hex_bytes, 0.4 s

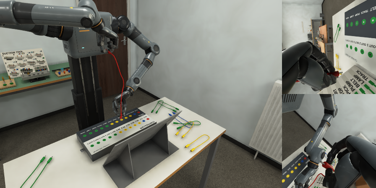R -157 214 848, 0 100 0, 68 -1 74, 1, tips 17 33 108, 25 56 109, 6 44 68, -13 42 61. L -108 561 815, 16 64 -76, 97 5 24, 5, tips 17 -34 124, 24 -57 125, 6 -55 126, -14 -42 57. Base. Camera 763, 1 46 89, 100 -2 0

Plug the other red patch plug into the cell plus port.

800800800800800800FFF800800800800800800800800800800800800800800800800800800FFF8008008008008008008008008008008008004EC800800
